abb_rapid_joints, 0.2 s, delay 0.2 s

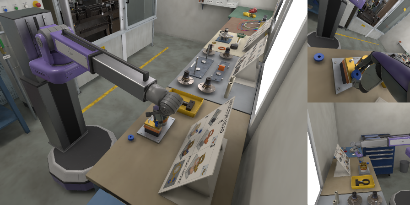R joints 8 86 286 23 -113 -139, 727 -37 954, 4 -1 -100, -70 71 -3, 24, tips 15 28 122, 24 67 123, 6 66 123, -9 31 79, -18 32 70. Torso joints 712. Camera 1012 -617 1594, -37 69 -62, 86 50 4
MoveAbsJ [7.8,86.0,286.2,23.3,-113.0,-138.9], vmax, fine, tool0;
g_MoveTo 23.7;
Set_thumb [14.9,27.7,122.0];
Set_index [24.2,66.7,123.4];
Set_middle [6.4,66.2,123.3];
Set_ring [-8.6,31.5,78.6];
Set_little [-17.9,32.3,70.1];
Set_torso [711.5];

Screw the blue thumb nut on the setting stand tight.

MoveAbsJ [9.2,85.9,275.5,27.9,-108.8,-128.0], vmax, fine, tool0;
g_MoveTo 5.7;
Set_thumb [18.6,55.1,109.4];
Set_index [21.2,49.1,118.3];
Set_middle [5.5,52.0,116.5];
Set_ring [-8.6,30.5,74.6];
Set_little [-16.9,31.3,65.8];
